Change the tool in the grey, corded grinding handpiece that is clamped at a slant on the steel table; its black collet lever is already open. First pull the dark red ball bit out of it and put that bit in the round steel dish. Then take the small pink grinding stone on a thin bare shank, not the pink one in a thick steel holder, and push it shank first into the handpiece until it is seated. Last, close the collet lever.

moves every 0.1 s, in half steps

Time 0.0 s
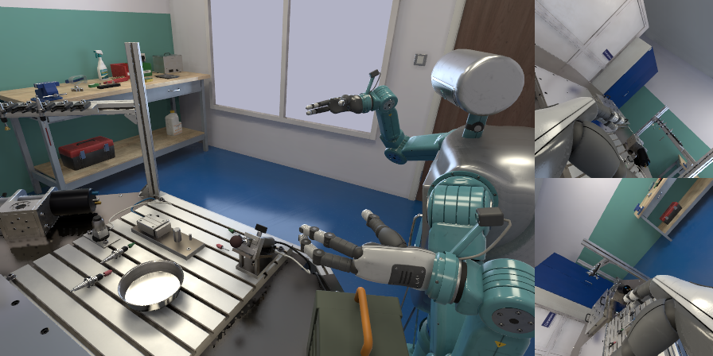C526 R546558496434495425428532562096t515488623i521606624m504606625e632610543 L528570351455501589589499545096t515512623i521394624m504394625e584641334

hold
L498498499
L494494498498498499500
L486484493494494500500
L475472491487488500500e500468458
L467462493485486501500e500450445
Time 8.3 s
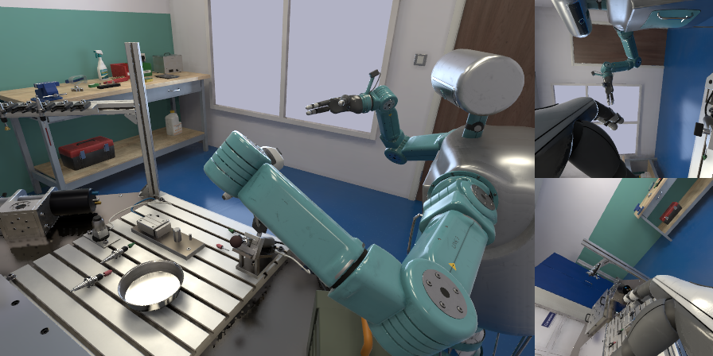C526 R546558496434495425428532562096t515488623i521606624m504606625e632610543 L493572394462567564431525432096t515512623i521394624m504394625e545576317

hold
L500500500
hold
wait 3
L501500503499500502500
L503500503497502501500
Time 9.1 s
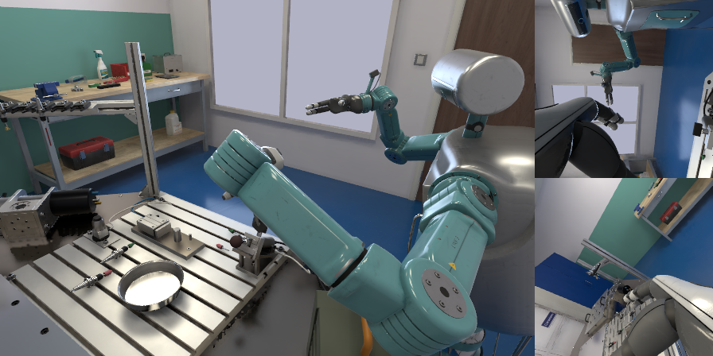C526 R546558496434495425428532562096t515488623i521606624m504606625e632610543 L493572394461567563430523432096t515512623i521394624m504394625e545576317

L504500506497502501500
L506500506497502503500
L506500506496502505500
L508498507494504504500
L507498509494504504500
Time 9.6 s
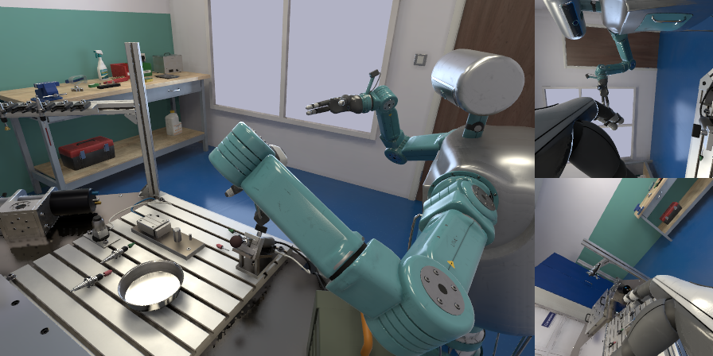C526 R546558496434495425428532562096t515488623i521606624m504606625e632610543 L494572396461569561428519433096t515512623i521394624m504394625e545575318

L509500510494504506500
L512500508494504506500
L512498508492504506500
L512498508491504507500
L513498507490504509500e497494501
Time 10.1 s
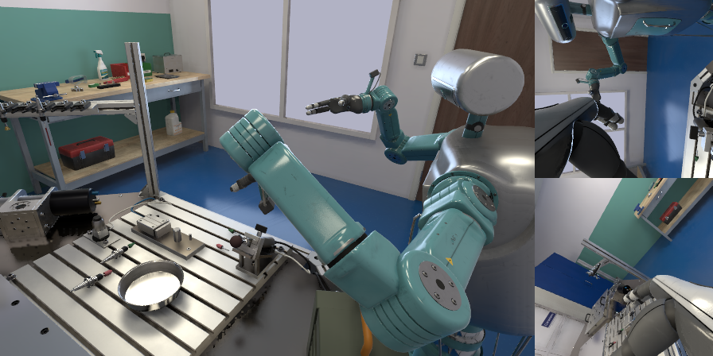C526 R546558496434495425428532562096t515488623i521606624m504606625e632610543 L497572398459570558425509435096t515512623i521394624m504394625e544574319

L511498504490502509500e499494502
L511498504490502511500e499494502
L512498502488502511500e499494502
L513498500488502511500e499494502
L511498498490500511500e500496500
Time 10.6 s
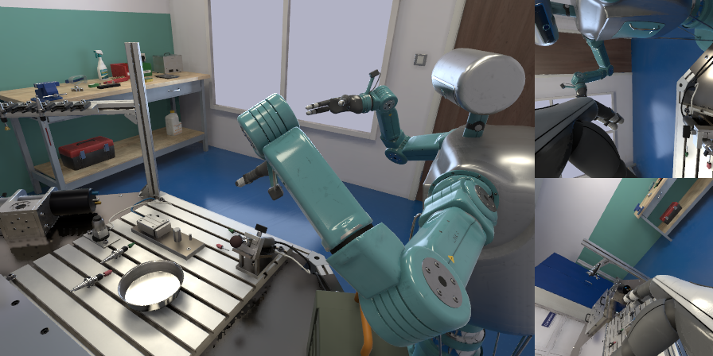C526 R546558496434495425428532562096t515488623i521606624m504606625e632610543 L500572398452572551423495436096t515512623i521394624m504394625e544572319

L510500495490500511500e501498498
L509500493488500511500e501498498
L510500491487498512500e503500499
L508498488489496513500e503502497
L509498486490496511500e503504497
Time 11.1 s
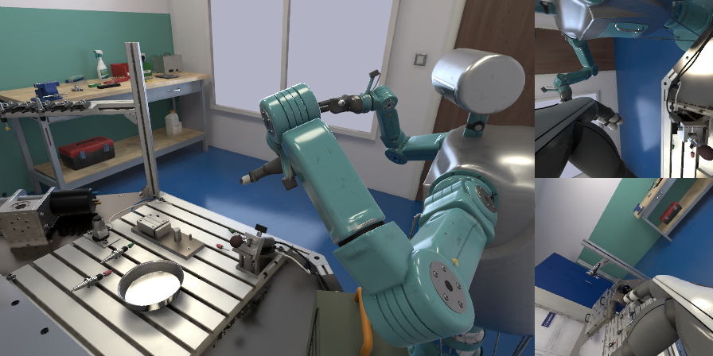C526 R546558496434495425428532562096t515488623i521606624m504606625e632610543 L502571395444571543426480436096t515512623i521394624m504394625e544572318

L508500484490496509500e503504497
L506502483490496509500e506506496
L506500483492496512500e506506494
L507502481492496510500e508508494
L507504481493494508500e509508493
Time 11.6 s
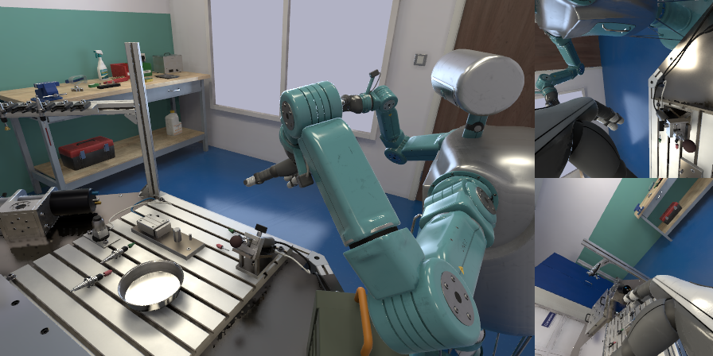C526 R546558496434495425428532562096t515488623i521606624m504606625e632610543 L504572390436568535431468435096t515512623i521394624m504394625e546574317

L505504480493494508500e508510494
L505502480495494509500e506512494
Re497502501 L504504482495494507500e565446465
Re500500500 L503506484496496505500e568442464
Re500500500 L504506482494496506500e565444465
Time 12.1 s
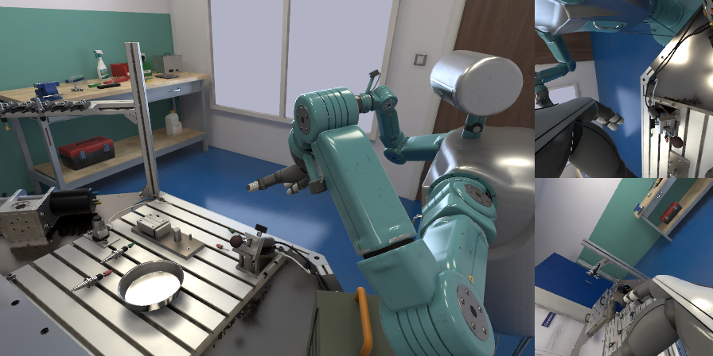C526 R546558496434495425428532562096t515488623i521606624m504606625e631610543 L504573386430565530436462433096t515512623i521394624m504394625e549576314

Re500500500 L506504483494494506500e560448468
Re500500500 L504504489496496505500e548456477
Re500500500 L501504492497498503500e541464480
Re500500500 L501504492497498503500e536466483
Re500500500 L501504492497498501500e533468484
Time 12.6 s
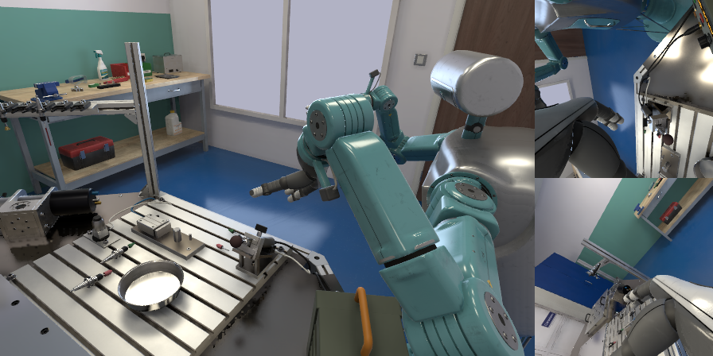C526 R546558496434495425428532562096t515488623i521606624m504606625e631610543 L505574382426562526441458432096t515512623i521394624m504394625e555576311

Re500500500 L502504494497498501500e531472485
Re500500500 L501504496497498501500e527474488
Re500500500 L501502498497498501500e525474490
Re500500500 L501502498e522476491
Re500500500 Le520476490
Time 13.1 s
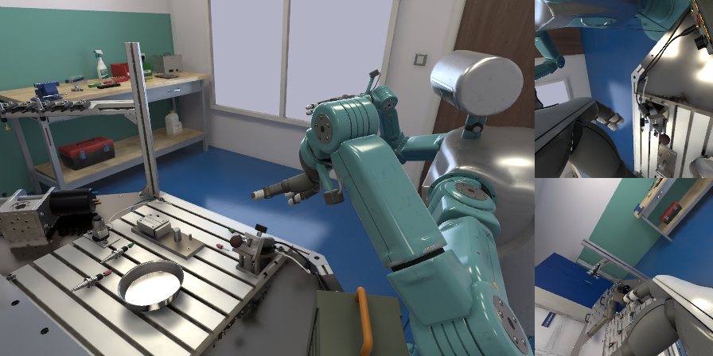C526 R546558496434495425428532562096t515488623i521606624m504606625e631610543 L506575381424561525442456431096t515512623i521394624m504394625e557577310

Re500500500 Le520476492
Re500500500 Le517476493
Re500500500 Le517476493
Re500500500 Le517476493
Re500500500 Le518476491
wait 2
R500498500
R501492498e506488502 L500502500e505498498
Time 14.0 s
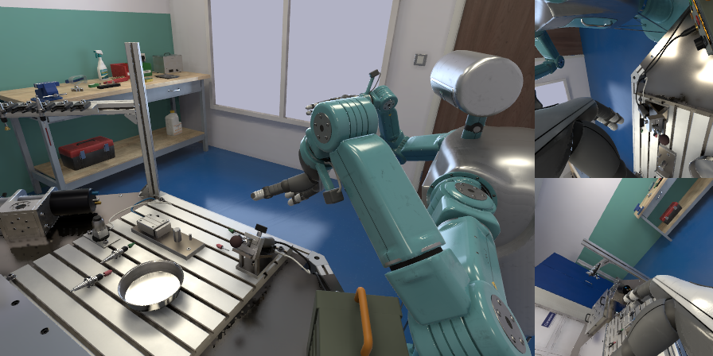C526 R546558496434495425428532562096t515488623i521606624m504606625e631610543 L506575381425561524442456431096t515512623i521394624m504394625e556577310

R503482499e511474504 Le511490493
R503474499e516464503 Le516482491
R503470499e515460501 Le519476488
R500466500e516456497 L498502499e522472486
R500462500e516454497 Le522470486
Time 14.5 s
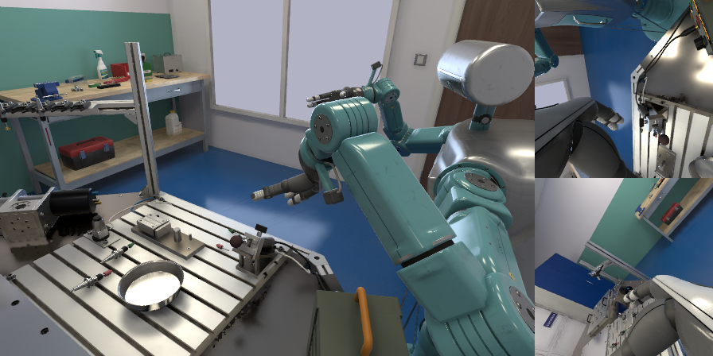C526 R546551496434495425428532562096t515488623i521606624m504606625e635601544 L505575381425561524442456431096t515512623i521394624m504394625e560572308

R500462500e514454496 Le521470488
R500466500e512458496 L502500501e518472490
R497470501e511462498 Le516474491
R497474501e509468499 L500498500e513478494
R499482502e507478498 L501500498500500500500e508486494
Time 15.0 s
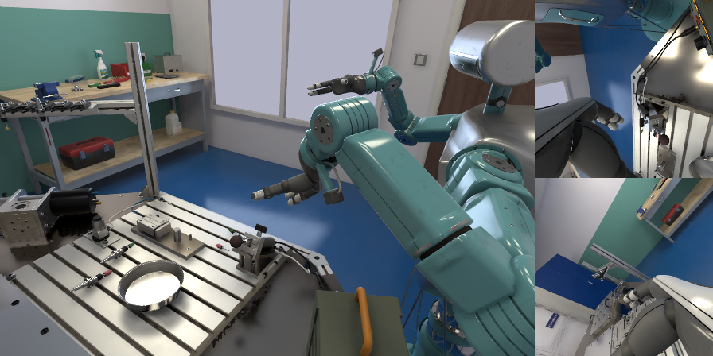C526 R546542496434495425428532562096t515488623i521606624m504606625e638590543 L506575381425561524442456431096t515512623i521394624m504394625e564564306

R499492502e504488499 Le505494498
Re504496501 L500498500
hold
hold
hold
R500500500
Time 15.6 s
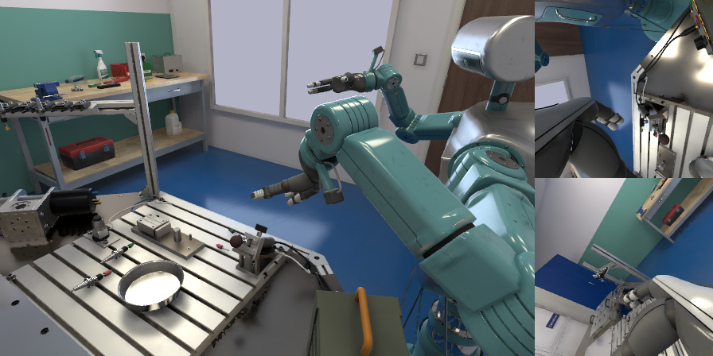C526 R546541496434495425428532562096t515488623i521606624m504606625e638588543 L506575381425561524442456431096t515512623i521394624m504394625e565564305

hold
L502500501
L503500503
L503500503503500499500
L504498506e493508502
L504498506e490512503
